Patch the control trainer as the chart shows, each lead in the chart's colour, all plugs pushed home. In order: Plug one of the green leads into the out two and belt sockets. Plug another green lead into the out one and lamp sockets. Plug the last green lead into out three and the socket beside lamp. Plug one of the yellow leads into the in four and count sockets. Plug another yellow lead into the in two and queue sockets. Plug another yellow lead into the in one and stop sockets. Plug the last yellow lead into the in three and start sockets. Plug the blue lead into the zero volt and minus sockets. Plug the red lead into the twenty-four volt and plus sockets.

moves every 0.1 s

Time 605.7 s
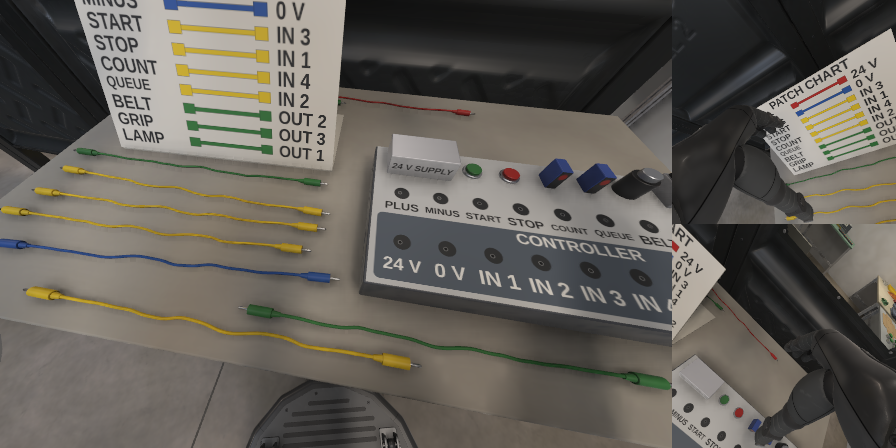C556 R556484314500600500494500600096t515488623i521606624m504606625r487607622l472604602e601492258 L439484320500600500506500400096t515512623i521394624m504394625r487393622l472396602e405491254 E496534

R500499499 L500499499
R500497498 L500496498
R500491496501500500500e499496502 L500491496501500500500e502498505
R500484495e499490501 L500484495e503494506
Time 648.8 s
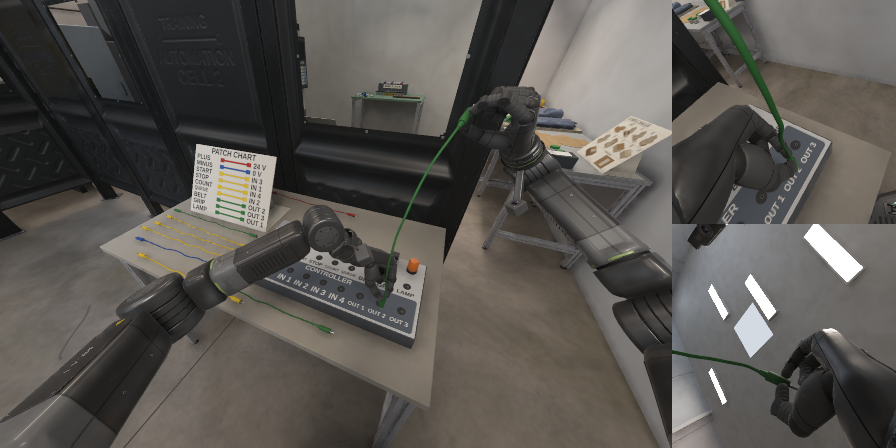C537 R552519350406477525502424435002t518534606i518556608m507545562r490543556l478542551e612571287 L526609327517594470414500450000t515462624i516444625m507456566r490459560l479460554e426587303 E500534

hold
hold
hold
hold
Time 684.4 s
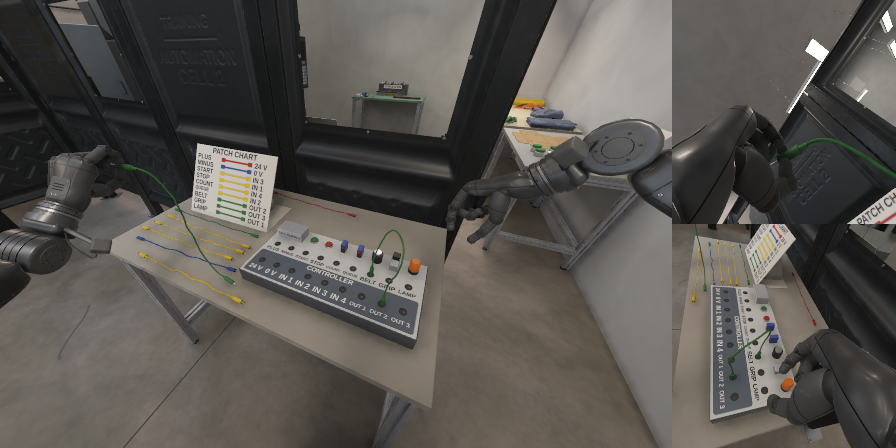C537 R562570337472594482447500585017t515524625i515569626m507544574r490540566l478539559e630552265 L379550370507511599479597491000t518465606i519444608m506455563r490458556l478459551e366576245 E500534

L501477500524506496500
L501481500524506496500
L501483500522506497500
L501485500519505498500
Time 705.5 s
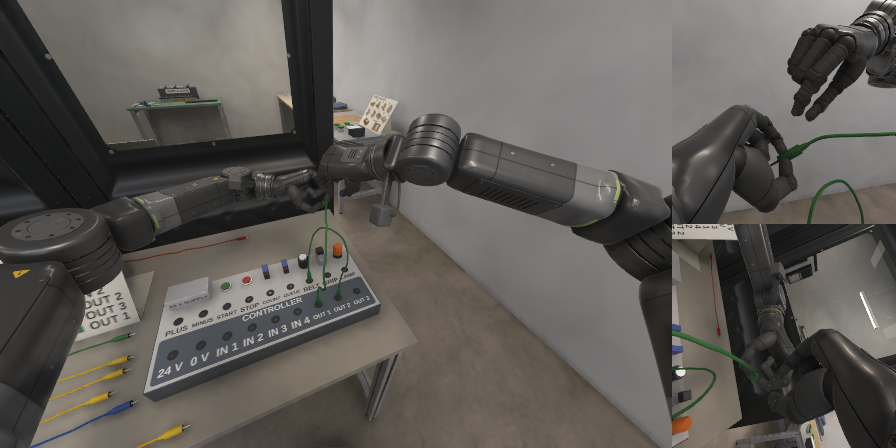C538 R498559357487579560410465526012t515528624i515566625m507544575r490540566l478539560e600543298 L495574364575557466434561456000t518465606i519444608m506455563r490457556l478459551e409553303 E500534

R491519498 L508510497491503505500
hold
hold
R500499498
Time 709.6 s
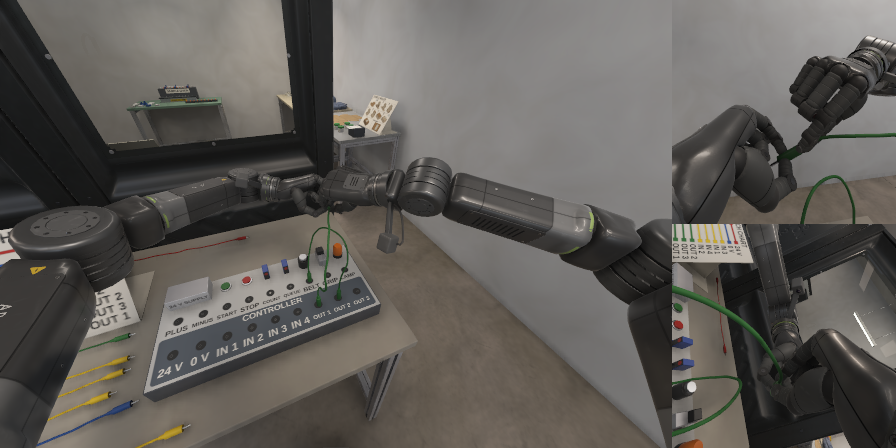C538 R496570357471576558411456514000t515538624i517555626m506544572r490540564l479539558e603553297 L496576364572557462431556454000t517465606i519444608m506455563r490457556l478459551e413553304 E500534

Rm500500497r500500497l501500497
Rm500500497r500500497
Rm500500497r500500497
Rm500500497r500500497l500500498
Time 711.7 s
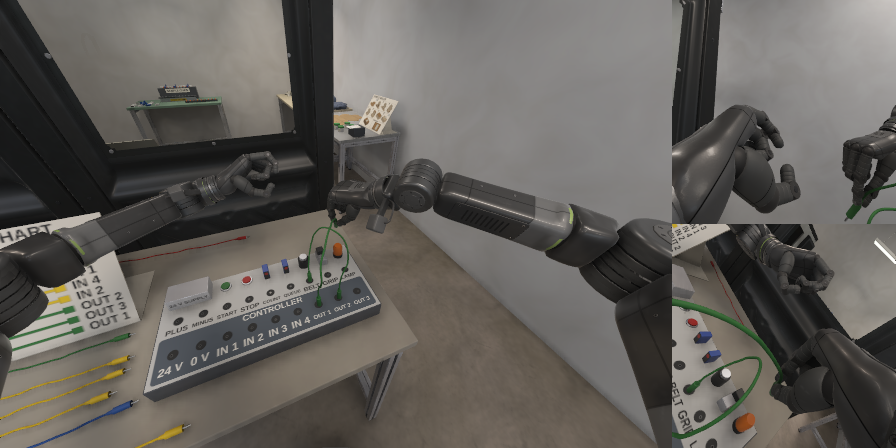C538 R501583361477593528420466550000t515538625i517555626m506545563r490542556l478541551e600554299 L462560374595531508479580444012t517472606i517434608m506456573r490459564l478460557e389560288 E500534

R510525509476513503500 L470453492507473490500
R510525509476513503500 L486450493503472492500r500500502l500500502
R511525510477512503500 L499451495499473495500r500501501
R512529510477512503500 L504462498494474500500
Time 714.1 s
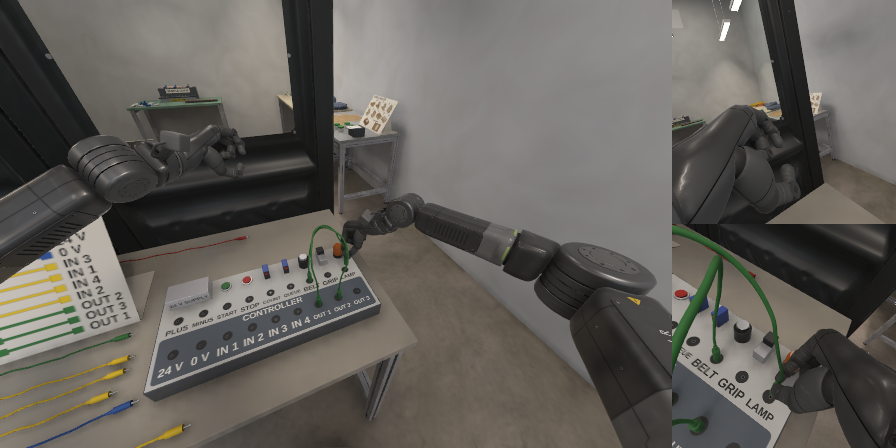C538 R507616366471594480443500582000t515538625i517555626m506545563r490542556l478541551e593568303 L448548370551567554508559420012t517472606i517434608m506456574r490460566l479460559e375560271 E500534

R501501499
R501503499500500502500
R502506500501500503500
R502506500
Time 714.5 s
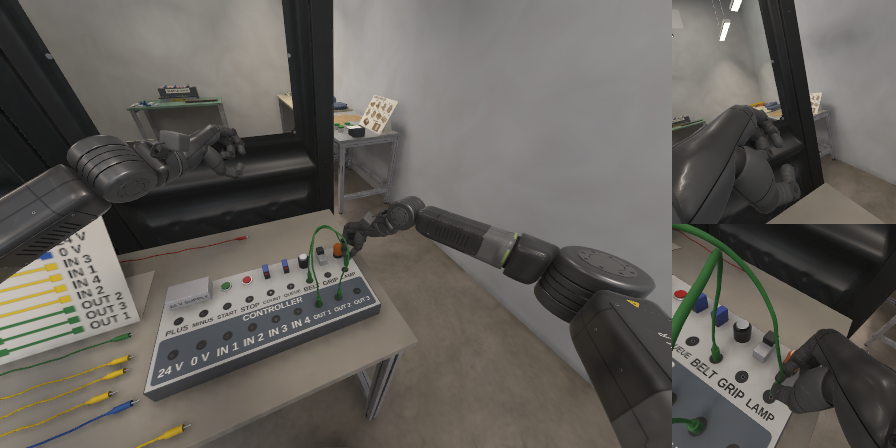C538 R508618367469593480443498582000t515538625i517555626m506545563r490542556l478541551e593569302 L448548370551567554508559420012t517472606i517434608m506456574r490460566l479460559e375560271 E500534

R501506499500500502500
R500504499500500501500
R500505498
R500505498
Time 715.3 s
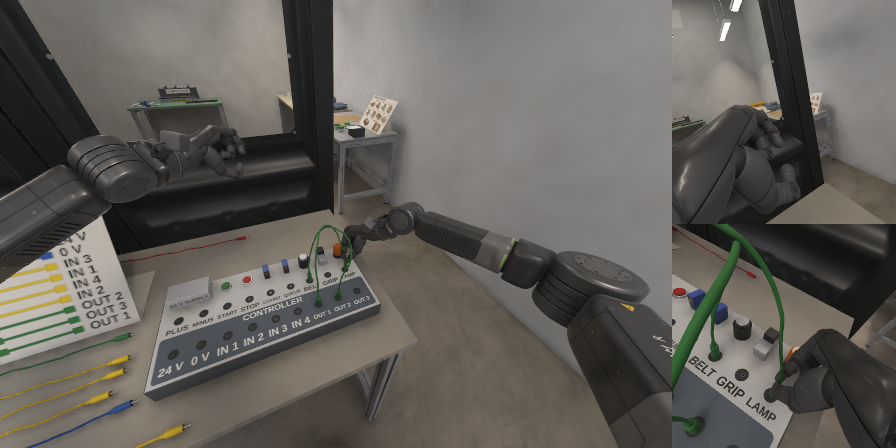C537 R507620367468593481443497582000t515538625i517555626m506545563r490542556l478541551e593571302 L448548370551567554508559420012t517472606i517434608m506456574r490460566l479460559e375560271 E500534

hold
R501505498t501514495i502486495r500501499l500501500
R502508498t501515495i502485494
R502511498
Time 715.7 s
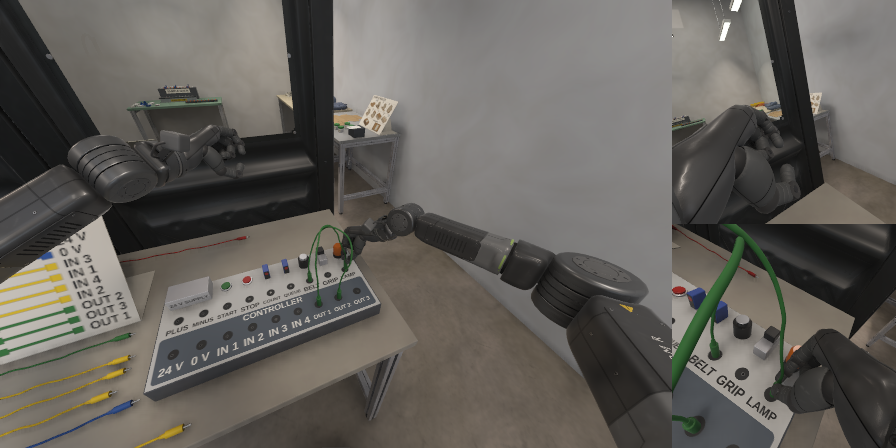C537 R507621367468593481443497582000t515539624i517555626m506545563r490543556l478542551e593572302 L448548370551567554508559420012t517472606i517434608m506456574r490460566l479460559e375560271 E500534

R502511498
R502513498t501516494
R502514498
R502515497
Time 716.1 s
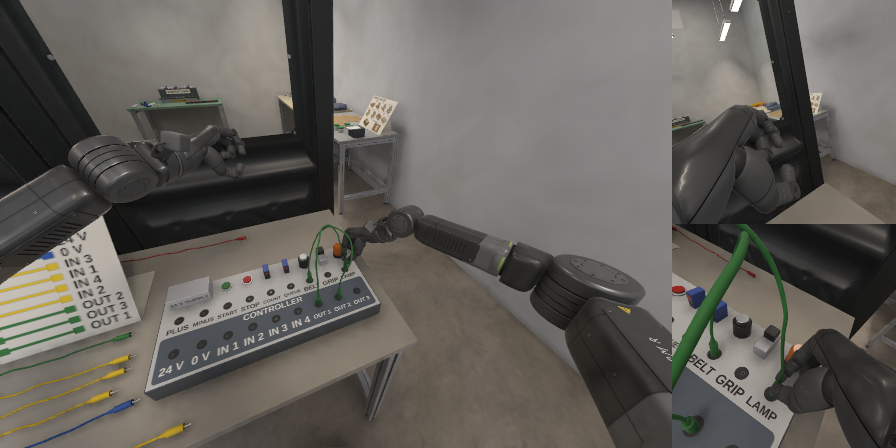C537 R507622368467593481443496582000t516539624i516555626m506545563r490543556l478542551e593573302 L448548370551567554508559420012t517472606i517434608m506456574r490460566l479460559e375560272 E500534

R502516497
hold
hold
R501506499499502499500t500515495 L496506491495501506500
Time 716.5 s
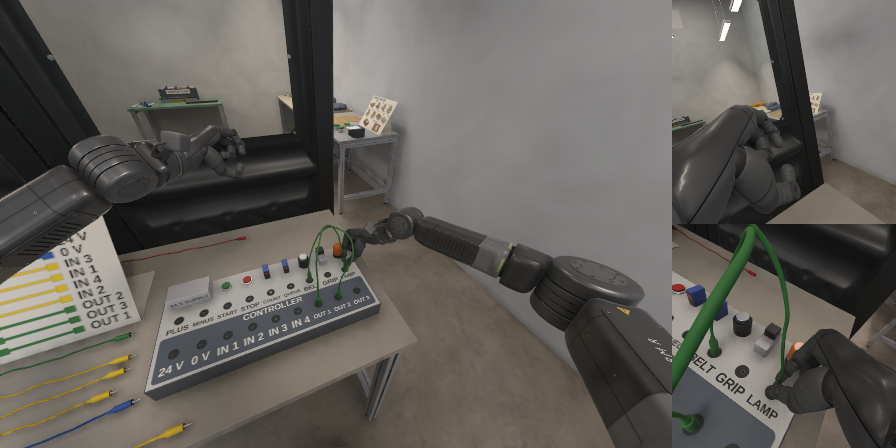C537 R507623367467592481443496582000t516539624i516555626m506545563r490543556l478542551e593573302 L448548370551567554507559420012t517472606i517434608m506456574r490460566l479460559e375560272 E500534

R501501499499504499500t500509496i502491496m500500502r500499502l500499501 L491514481489502512500
R501500499499505499500t499498499i500502499m500497504r500498506l501499503 L486520470484503518500
R501498499t499491500i499510500m500499509r500497507l501497506 L484524465481503520500
R506486502500499499500t499490500i498511500r500499508l501498507 L484525462480504522500
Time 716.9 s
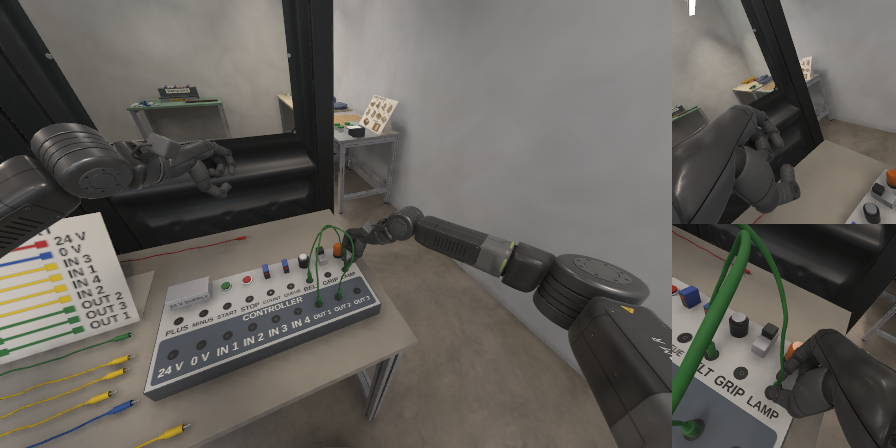C538 R508623367467593482447498585003t515534624i516560625m506543570r490540562l479540555e594572301 L442558358535587536493541409012t517472606i517434608m506456574r490460566l479460559e372556267 E500534

R511471505500495500500t499490500i498510500m500501506e502486502 L485526462479504522500
R513454507t500496500i499504500 L485525462479504522500
R513447504500498500500m500500502l500500501 L485525463480504521500
R515442500r500500501l500500501 L487522469483503518500
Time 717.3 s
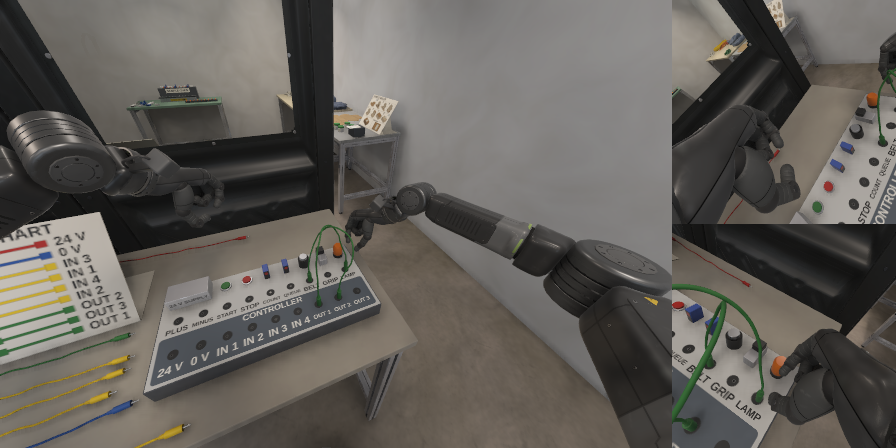C538 R512606369468593480443498582013t515527624i515566625m506544574r490541566l479539559e595565302 L435568342510599510481512403012t517472606i517434608m506456574r490460566l479460559e371553265 E500534

R519444494 L490517476487502514500
R527449486500500499500e521475488 L495509486492501509500
R535458479e528478482 L499503494
R541466473500501499500
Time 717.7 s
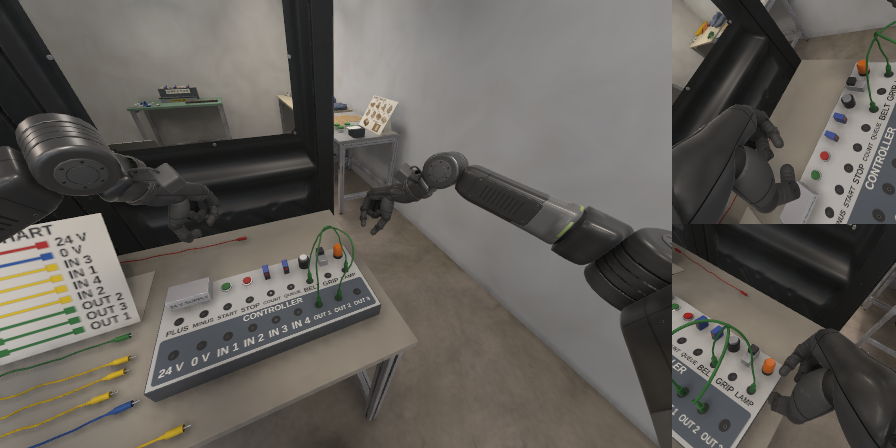C537 R521589365469593481443498582012t515527624i515566625m506544574r490541566l479539560e603557298 L433572338500600501479501402012t517472606i517434608m506456574r490460566l479460559e372552265 E500534

R544474470499501499500
R546477468499501499500
R546479467499501499500
R546480466499501498500
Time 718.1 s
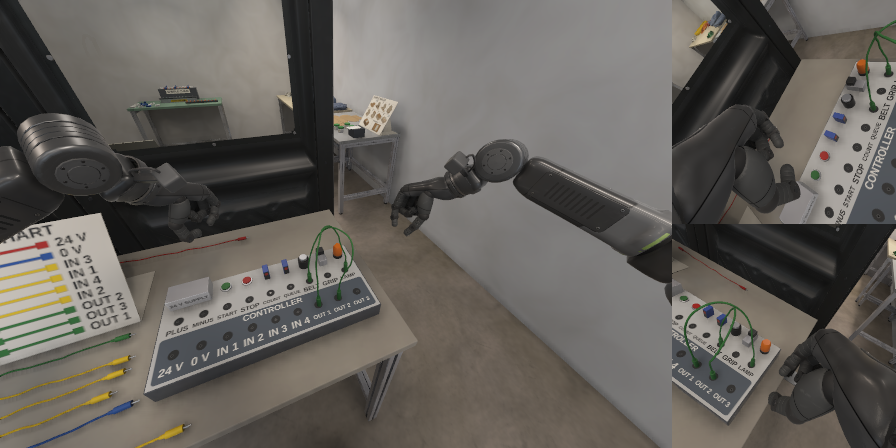C537 R540579352470593481445499584012t515527624i515566625m506544574r490541566l479539560e617554286 L433572338500600500479500402012t517472606i517434608m506456574r490460566l479460559e371552266 E500534

R545481466499501498500
R544480467499501498500e526492462
R543481469
R537483473499501499500
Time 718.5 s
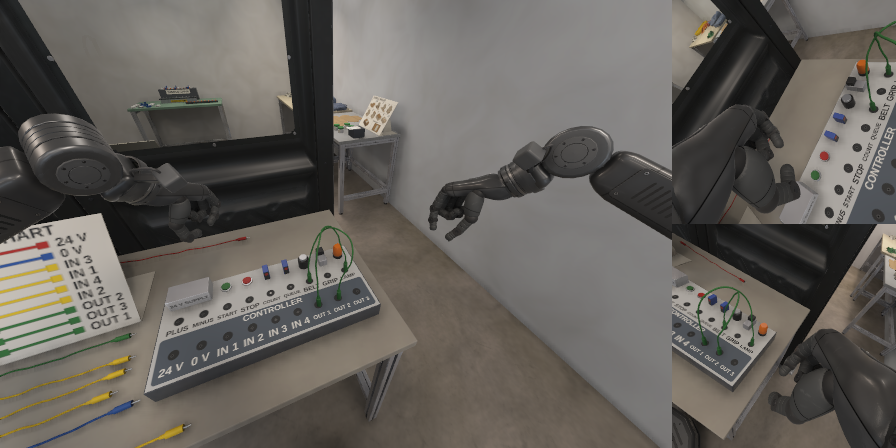C537 R555573342471594481447501585012t515527624i515566625m506544574r490541566l479539560e627552271 L433572338500600500479500402012t517472606i517434608m506456574r490460566l479460559e371552266 E500534

R529488479
R516493488
hold
R500499499
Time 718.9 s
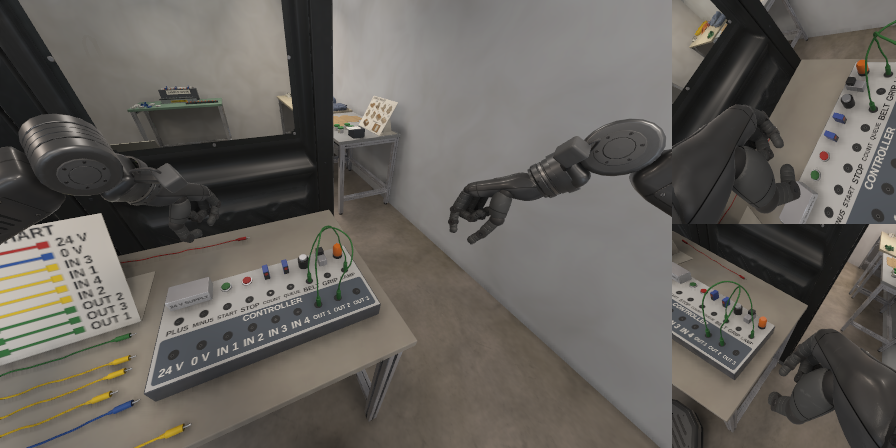C537 R563570336472594481447501585012t515527624i515566625m506544574r490541566l479539560e630552265 L433573338500600500479500402012t517472606i517434608m506456574r490460566l479460559e371552266 E500534

hold
hold
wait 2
R499499500 L499500499
hold
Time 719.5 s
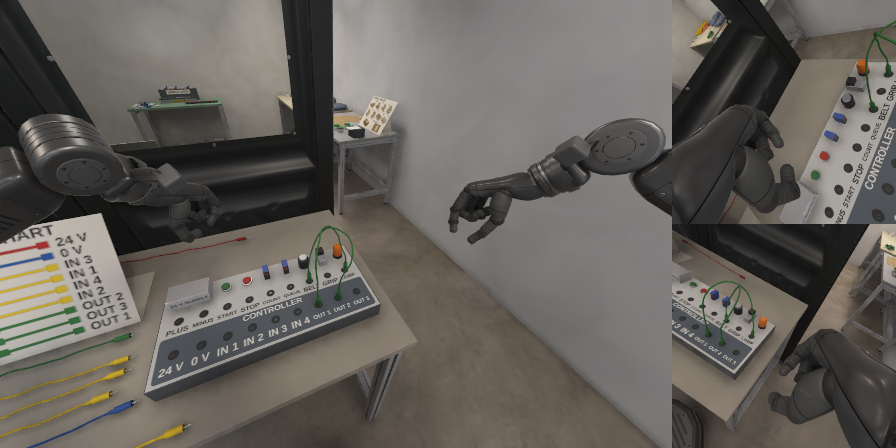C537 R563570336472594481447502585012t515527624i515566625m506544574r490541566l479539560e630552265 L432573338500600500479500402012t517472606i517434608m506456574r490460566l479460559e371552266 E500534

hold
hold
hold
B500505506
B500515516
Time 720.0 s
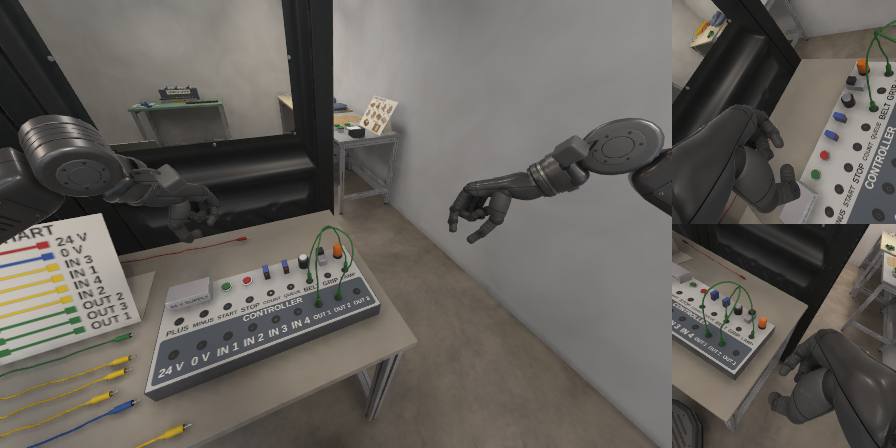C537 R563570336472594481447502585012t515527624i515566625m506544574r490541566l479539560e629552266 L432573338500600500479500402012t517472606i517434608m506456574r490460566l479460559e370552265 E500534

R497499499 B500526528
B500536540
B500545550
B499552557
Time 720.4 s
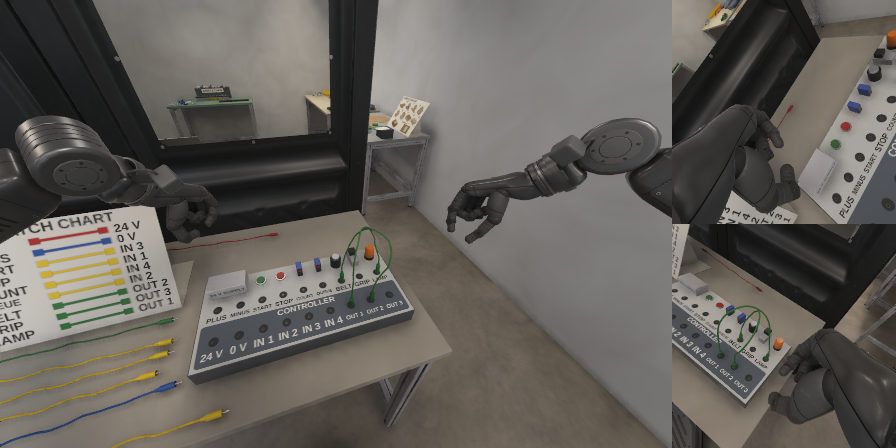C537 R561570336472594481447502585012t515527624i515566625m506544574r490541566l479539560e629551265 L431573338499600500479500402012t517472606i517434608m506456574r490460566l479460559e370552265 E500534

B499559564
B498562568
B498564570
B498565572
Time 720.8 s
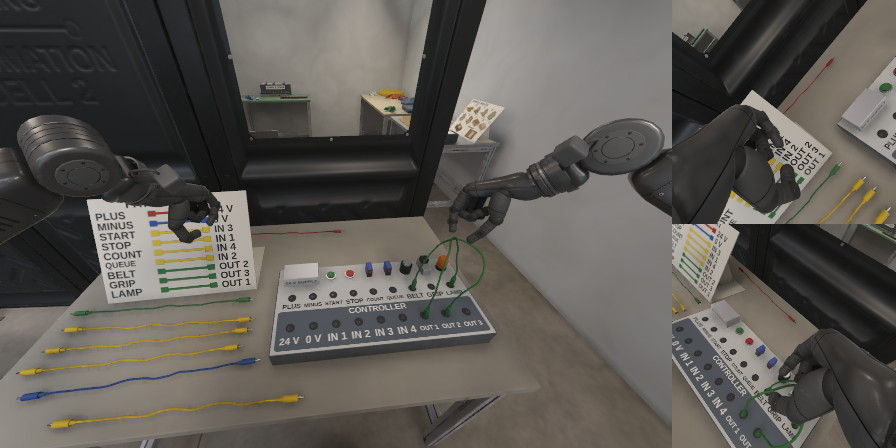C537 R562570336472594480447502585012t515527624i515566625m506544574r490541566l479539560e625552268 L432573338500600500479500402012t517472606i517434608m506456574r490460566l479460559e366552262 E500534

L499499498 B498563570
B498560567
B499555560
B499548553
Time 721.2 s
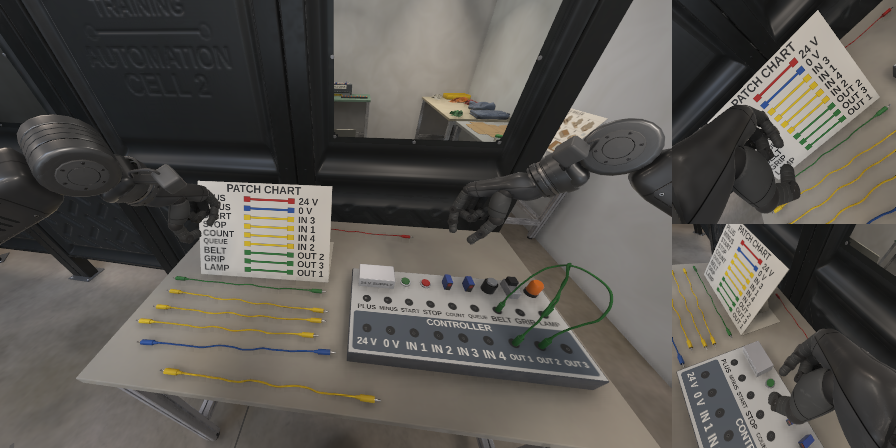C537 R563570336472594480447502585012t515527624i515566625m506544574r490541566l479539560e632552264 L433573338500600500479500402012t517472606i517434608m506456574r490460566l479460559e372552265 E500534

B499540545
B500530534
B501520522
B500510510
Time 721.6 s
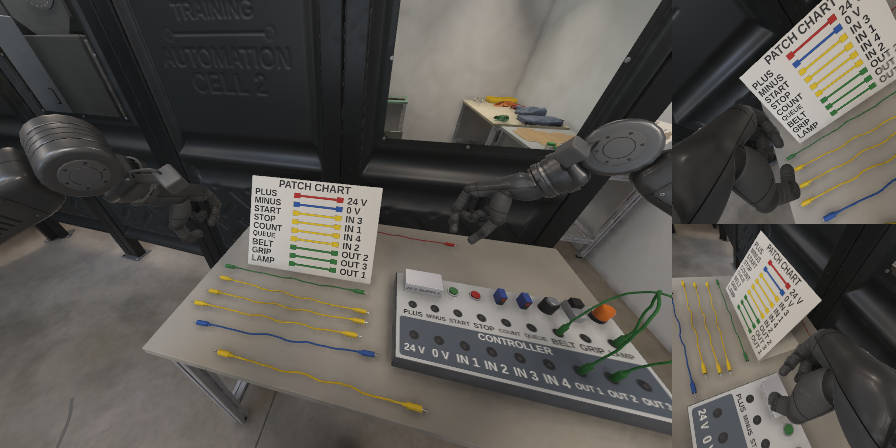C537 R563570336472594481447502585012t515527624i515566625m506544574r490541566l479539560e632552265 L433573338500600501479501402012t517472606i517434608m506456574r490460566l479460559e373552266 E500534

hold
hold
hold
hold
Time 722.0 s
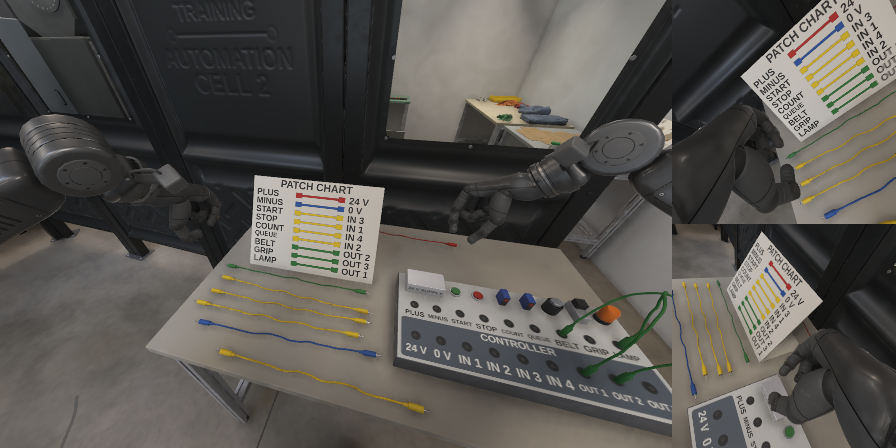C537 R563570336472594480447502585012t515527624i515566625m506544574r490541566l479539560e630552265 L432573338499600500479500402012t517472606i517434608m506456574r490460566l479460559e371552266 E500534

hold
hold
hold
hold
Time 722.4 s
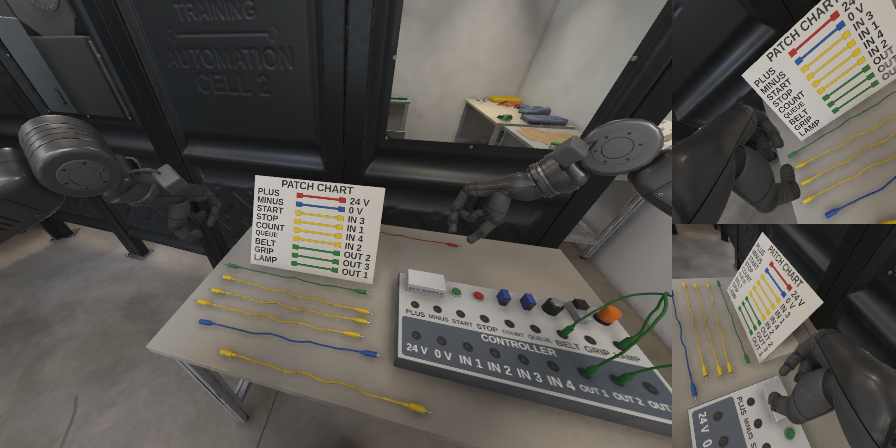C537 R563570336472594481447502585012t515527624i515566625m506544574r490541566l479539560e630552265 L432573338500600500479500402012t517472606i517434608m506456574r490460566l479460559e371552266 E500534

L495510508
L489523518
L484535528
L482540532
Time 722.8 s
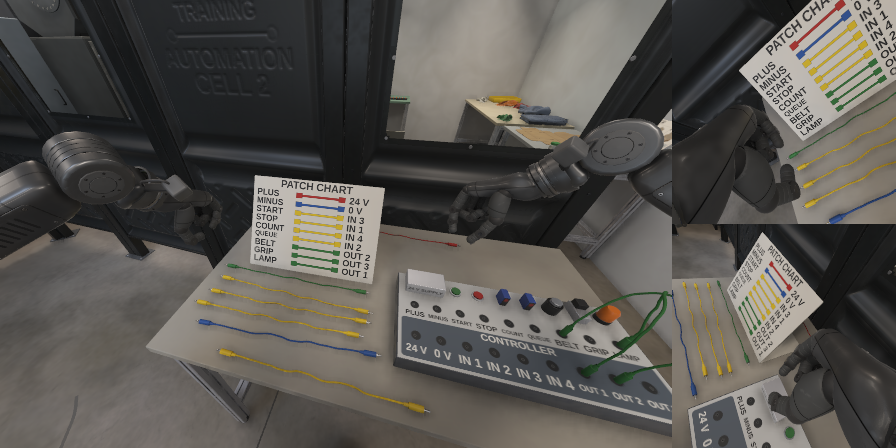C537 R562570336472594481447502585012t515527624i515566625m506544574r490541566l479539560e630552265 L430578343500600500479500402012t517472606i517434608m506456574r490460566l479460559e371555266 E500534

L481542534
L480542534
L480543535
L481543534501501500500
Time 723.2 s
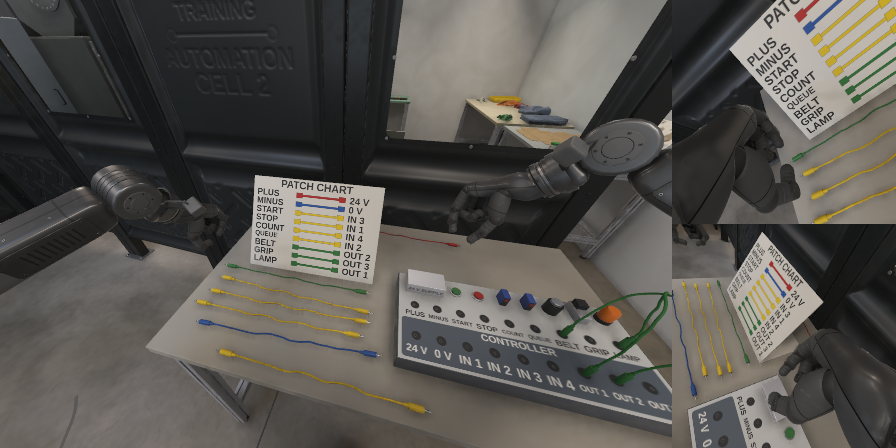C537 R563570336472594481447502585012t515527624i515566625m506544574r490541566l479539560e630552265 L421597357500600500479500402012t517472606i517434608m506456574r490460566l479460559e373561269 E500534

L481543534e509513513
L481543534e512513517
L481544534e514514518
L482545532
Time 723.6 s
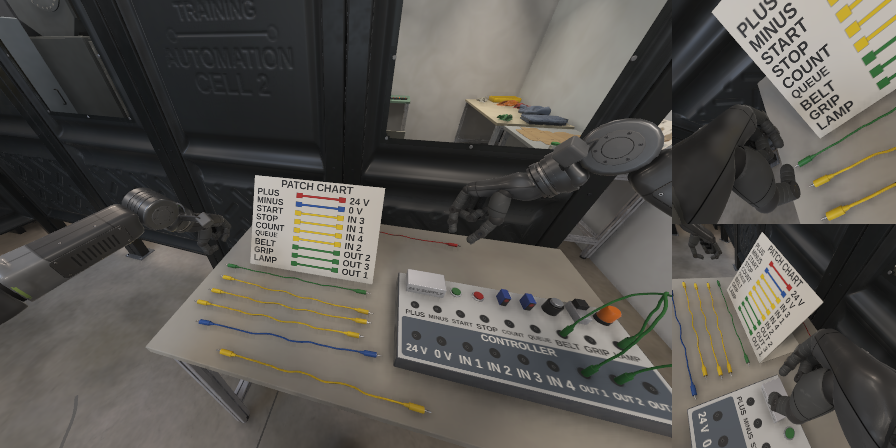C537 R563570336472594481447502585012t515527624i515566625m506544574r490541566l479539560e630552265 L414614371500600500478500402012t517472606i517434608m506456574r490460566l479460559e377566275 E500534

L485547527
L488548521
L493543512
L497534505
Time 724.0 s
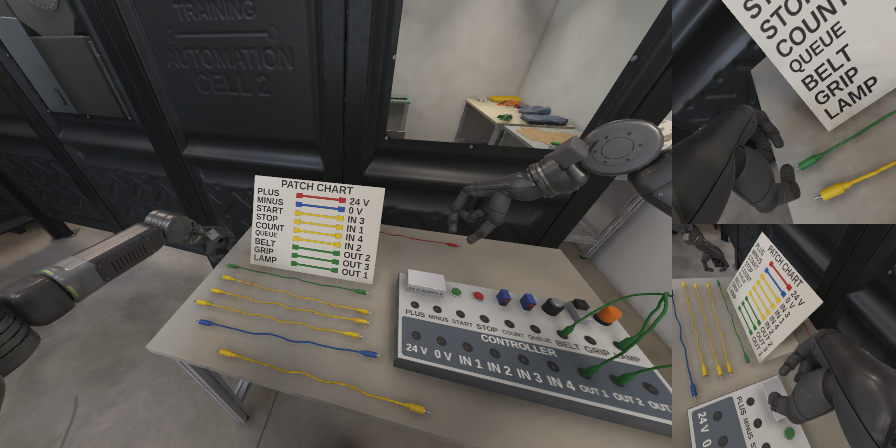C537 R563570336472594481447502585012t515527624i515566625m506544574r490541566l479539560e630552265 L409631379500600500478500402012t517472606i517434608m506456574r490460566l479460559e384574281 E500534

L500519501
L501507499500500500500
hold
hold
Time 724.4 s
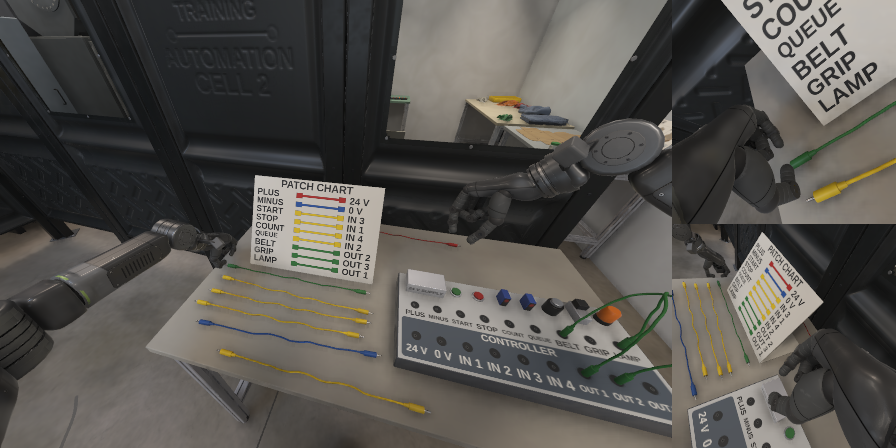C537 R563570336472594481447502585012t515527624i515566625m506544574r490541566l479539560e630552265 L409638380500600500478500403012t517472606i517434608m506456574r490460566l479460559e385576282 E500534

hold
hold
L499508500
L498516500
L498521500
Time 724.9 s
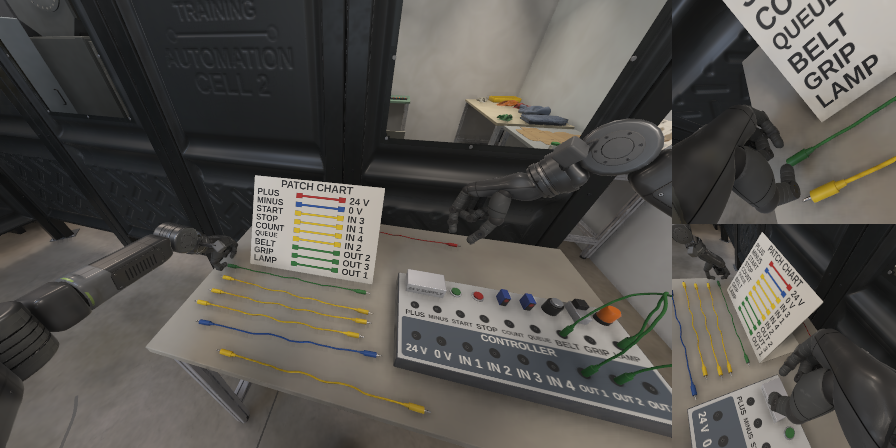C537 R563570336472594481447502585012t515527624i515566625m506544574r490541566l479539560e630552265 L408642380500600500478500402012t517472606i517434608m506456574r490460566l479460559e385578282 E500534

L499517500501501500500
L500510499
L500504499
hold
hold
